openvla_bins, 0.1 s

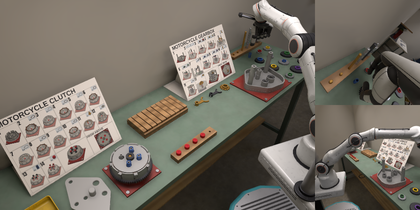R 614 -391 1719, 0 79 62, 51 -53 67, 15, tips 25 41 154, 24 93 157, 9 61 105, -14 57 94, -30 55 85. Base. Camera 1727, -1 -78 -63

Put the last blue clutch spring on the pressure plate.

128 137 139 128 133 132 28 128 128 128 128 128 128 128 128 128 128 128 128 128 128 128 128 128 128
